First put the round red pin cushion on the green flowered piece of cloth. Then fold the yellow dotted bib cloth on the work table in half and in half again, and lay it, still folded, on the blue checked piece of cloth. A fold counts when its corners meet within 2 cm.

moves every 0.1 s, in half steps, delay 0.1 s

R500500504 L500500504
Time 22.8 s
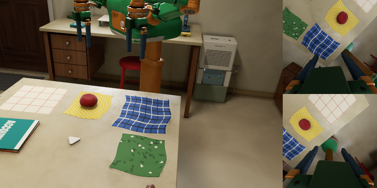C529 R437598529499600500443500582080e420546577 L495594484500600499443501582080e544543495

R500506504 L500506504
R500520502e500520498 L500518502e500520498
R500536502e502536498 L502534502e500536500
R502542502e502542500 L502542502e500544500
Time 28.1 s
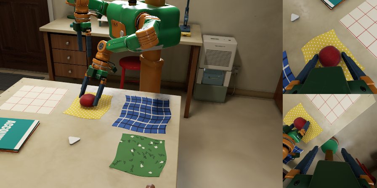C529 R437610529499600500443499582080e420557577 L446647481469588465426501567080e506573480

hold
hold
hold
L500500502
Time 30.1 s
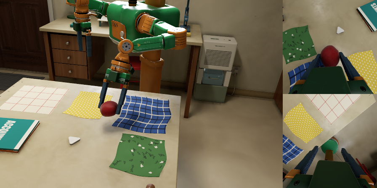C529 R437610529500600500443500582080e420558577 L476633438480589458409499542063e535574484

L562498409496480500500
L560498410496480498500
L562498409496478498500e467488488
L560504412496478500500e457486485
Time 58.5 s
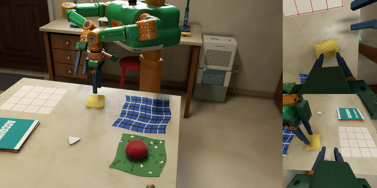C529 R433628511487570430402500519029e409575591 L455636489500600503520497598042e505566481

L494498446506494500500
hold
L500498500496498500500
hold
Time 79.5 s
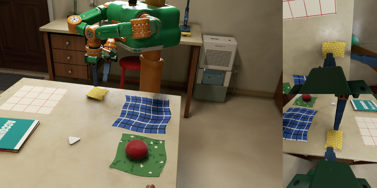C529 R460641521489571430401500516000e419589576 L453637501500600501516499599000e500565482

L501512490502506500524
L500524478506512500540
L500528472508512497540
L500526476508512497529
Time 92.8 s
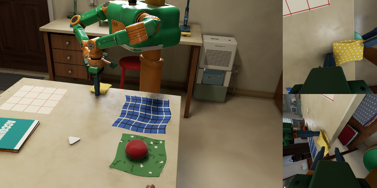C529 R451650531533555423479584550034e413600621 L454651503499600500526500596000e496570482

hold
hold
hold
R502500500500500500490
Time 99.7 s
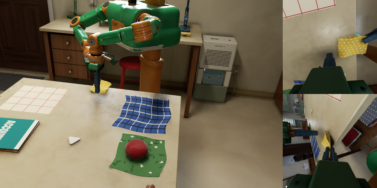C529 R452644530534550421480586546005e413599622 L456641495499600500526500597000e504567481

R500464498492498499500 L534442441500490500500
R500470498494498498500 L535452433500482498500
R502472498494498496500 L537458429498478498500
R500474496494500496500 L537460427498478498500
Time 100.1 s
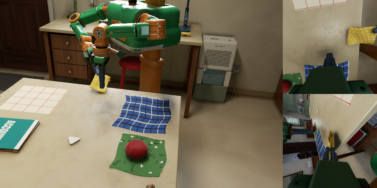C529 R452637529537546419481589542005e411595623 L464629481499600501514499599000e516565480

R500472496494500498500 L537460425498478498500e528492504
R502472498494498498500 L537462425498478498500
R500474498494498498500 L537460425498478498500
R500476498496500498500 L533462432498480498500
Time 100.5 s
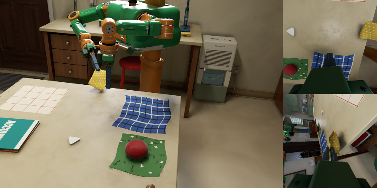C529 R451631528538542418482591538005e410592623 L473620464499600501497499600000e521565481

R500484500496500498500 L521478458496488498500
L509492487496496498500
L502498502
hold
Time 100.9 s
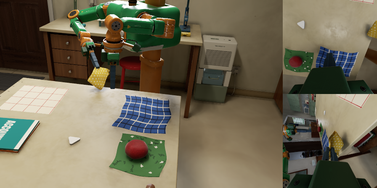C529 R451629528538541417483591537005e410591623 L475617458500600500492500600000e522564481

hold
hold
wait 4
R508468495
R519442487
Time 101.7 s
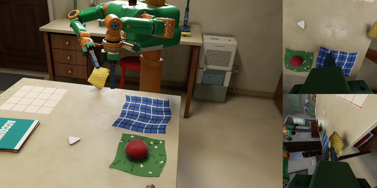C529 R451628527538541417483591537005e410591623 L475617458500600500492500600000e521564481

R542450471500496500500
R563468454498492498500
R574484445498492498500
R578492442498492498500
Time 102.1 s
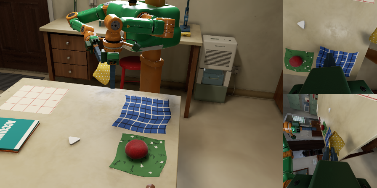C529 R462618519541541418482591536005e410597608 L475617458500600500492500600000e521564481

R578496442496492498500
R578496442496492498500
R578496444496492498500e540514413
R578498444496492498500
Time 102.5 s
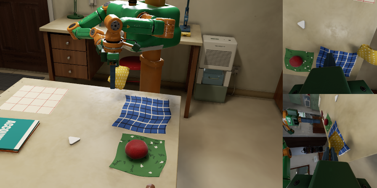C529 R479618505546539420481592534005e418603587 L475617458500600500492500600000e521564481

R576500443498492498500
R574502443498492500500
R561504450
R549508452498498500500
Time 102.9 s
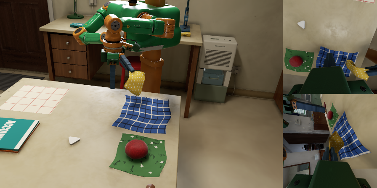C529 R496618492551538423479593532005e431603572 L475617458500600500492500600000e521564481

R543512453
R537512457
R522506476
R508502495
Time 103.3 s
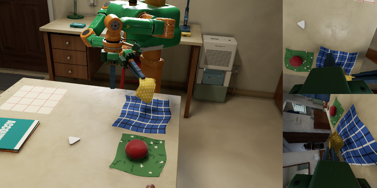C529 R505620482552538423479593531005e440602565 L475617458500600500492500600000e521564481

hold
hold
hold
hold
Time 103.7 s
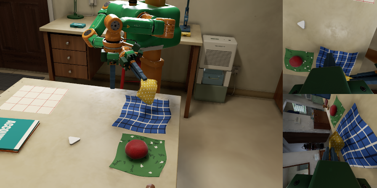C529 R505620482552537423479593531005e440602565 L475617458500600500492500600000e521564481

hold
hold
hold
hold
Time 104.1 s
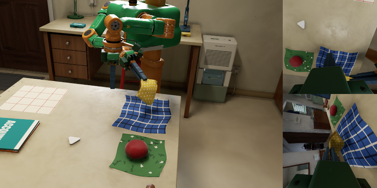C529 R505621482552538423479593531005e440602565 L475617458500600500492500600000e521564481

hold
hold
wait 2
R500518504
R500538504
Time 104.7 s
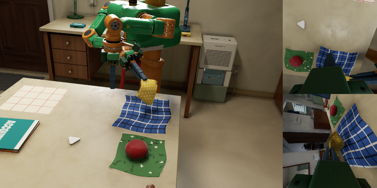C529 R505622482552538423479593531005e440603566 L475617458500600500492500600000e521564481

R496540506
R493536513
R487530519502500500500
R484522525504500502500
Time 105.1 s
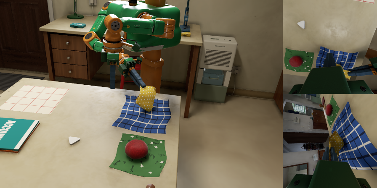C529 R504630484552538423479593531005e440607569 L475617458500600500492500600000e521564481

R482524525504500504500
R484526523504500504500
R485528521506500504500
R487526519506500504500
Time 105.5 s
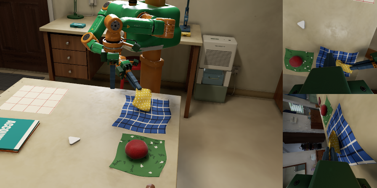C529 R500636488550542424477591535005e437609573 L475617458500600500492500600000e521564481

R493516515
hold
hold
hold
R500500502
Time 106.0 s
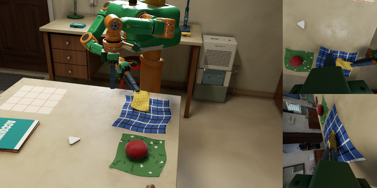C529 R499638490550543425476590536005e436609574 L475617458500600500492500600000e521564481

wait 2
R507486508498500498500
R515476511494500496500
R525484516
R529498518
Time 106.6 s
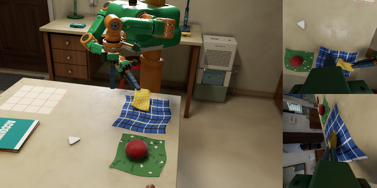C529 R501636491551541424477591534005e437611575 L475617458500600500492500600000e521564481

R519514513502500500500
R503524508504500502500
R488520507
R480514505504500504500
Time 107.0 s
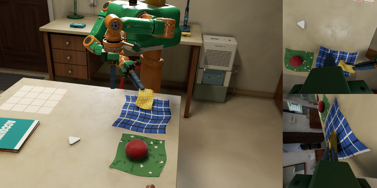C529 R503639493550542425477591535005e438613576 L475617458500600500492500600000e521564481

R480510503506500504500
R480512503504500504500
R482514503504500504500
R484514503504500504500
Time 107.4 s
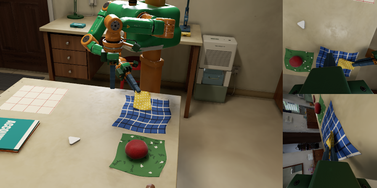C529 R499642493549546426474589539005e435611576 L475617458500600500492500600000e521564481

R490508503
R496502502502500502500
hold
hold
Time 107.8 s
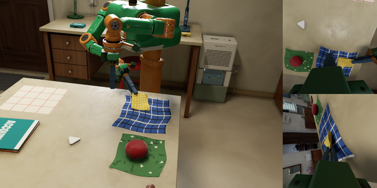C529 R497643493548549427473587541005e435610575 L475617458500600500492500600000e521564481

R496508504502500502500
R492518505504500504500
R492520505504500504500
R494516502504500504500
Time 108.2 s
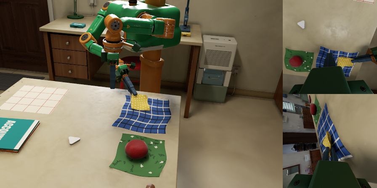C529 R496646493548551428471586542005e434610575 L475617458500600500492500600000e521564481

hold
R500502504
R500500504
hold
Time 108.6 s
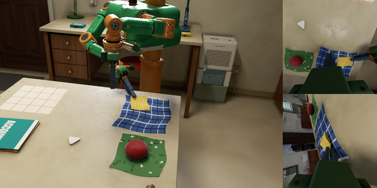C529 R495648494547553429470585544006e434609575 L475617458500600500492500600000e521564481

hold
hold
R499496508500500500512 L511500507
R495492514 L521500513
R489494521 L533498518
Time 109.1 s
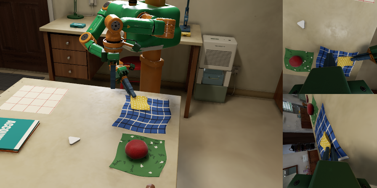C529 R495647494547552429471585543015e433609576 L477618459500600500492500600000e524565482

R482498529500500500507 L544500523
R476492536 L554506526
R473488540502500500507 L562512532
R465470543e456474529 L571530537502504498500
